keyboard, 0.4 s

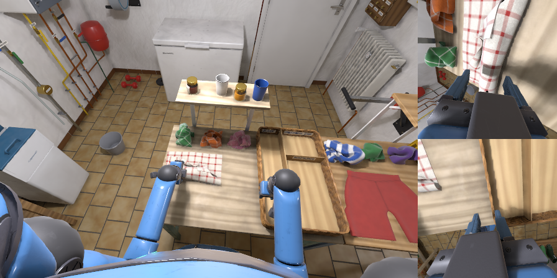R 239 746 251, 1 99 14, 99 0 -11, 34. L -141 822 395, 5 87 48, -9 49 -87, 77. Base. Head 6 54. Camera 918, 0 81 58, 100 0 0

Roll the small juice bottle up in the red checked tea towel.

L> d5 f29 w10 k1
